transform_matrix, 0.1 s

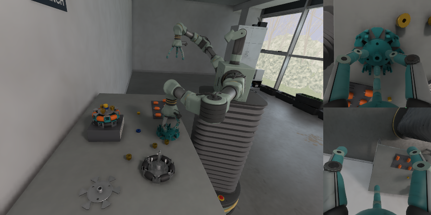R 450 -371 365, 0 0 -100, 0 100 0, 142, tips 0 -82 147, 71 41 147, -71 41 147. L 372 341 44, 0 0 -100, 36 93 0, 46, tips 0 31 147, 27 -16 147, -27 -16 147. Base. Camera 286 1110 513, 16 -90 -41, -98 -20 7
right matrix: -1.000 0.000 0.002 0.450 0.000 1.000 -0.004 -0.371 -0.002 -0.004 -1.000 0.365; gripper: 0.142; thumb: 0.000 -0.082 0.147; index: 0.071 0.041 0.147; middle: -0.071 0.041 0.147
left matrix: -0.935 0.355 0.001 0.372 0.355 0.935 0.004 0.341 0.000 0.004 -1.000 0.044; gripper: 0.046; thumb: 0.000 0.031 0.147; index: 0.027 -0.016 0.147; middle: -0.027 -0.016 0.147
base: 0.000 0.000 0.000

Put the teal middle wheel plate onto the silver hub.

right matrix: -1.000 0.000 0.002 0.450 0.000 1.000 -0.003 -0.371 -0.002 -0.003 -1.000 0.365
left matrix: -0.935 0.355 0.003 0.372 0.355 0.935 0.004 0.340 -0.001 0.004 -1.000 0.031; gripper: 0.038; thumb: 0.000 0.027 0.146; index: 0.023 -0.014 0.146; middle: -0.023 -0.014 0.146
